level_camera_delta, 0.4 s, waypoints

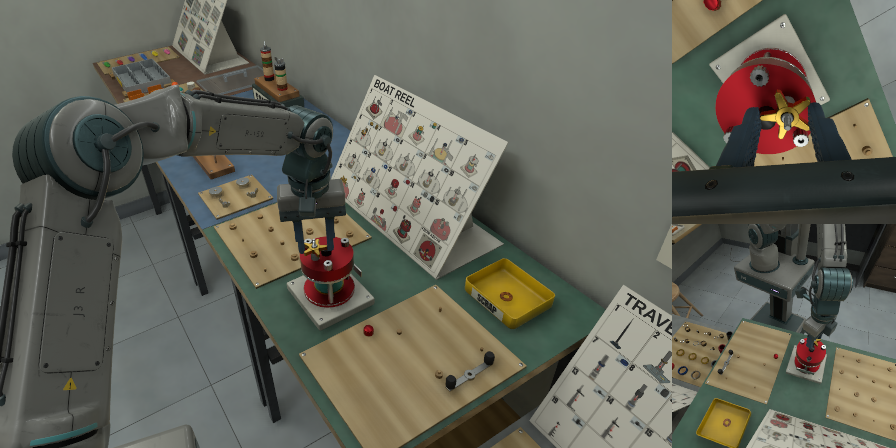R -68 591 716, 0 100 0, -100 0 -10, 41. Camera 731, -3 61 79, 100 5 0

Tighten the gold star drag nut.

R500500500499500500521
